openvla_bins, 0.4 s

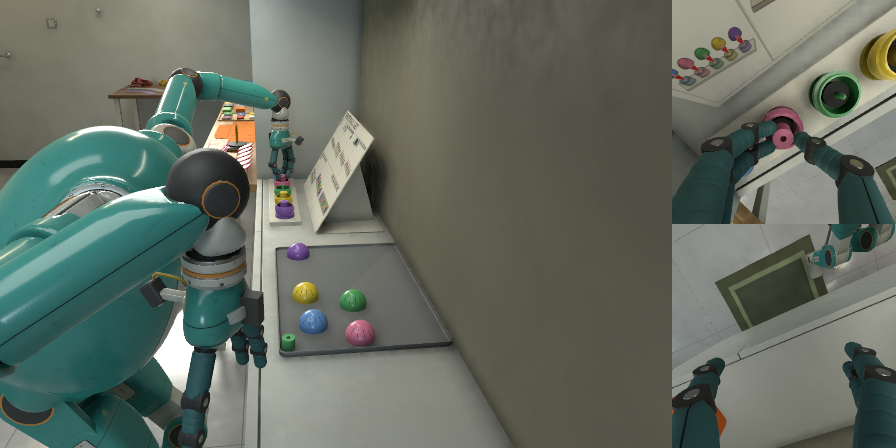R -119 185 528, -2 92 38, 23 -37 90, 126, tips 0 -75 146, 12 74 147, -12 74 147. L -179 -167 1627, 0 93 36, -50 31 -81, 18, tips 0 19 145, 12 -16 147, -12 -17 146. Base. Camera 543, 2 -92 -38

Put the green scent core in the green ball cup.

128 128 128 128 128 128 255 128 128 128 128 128 128 128 128 128 132 119 88 128 135 130 63 128 131 128 128 123 128 128 125 128 128 128 128
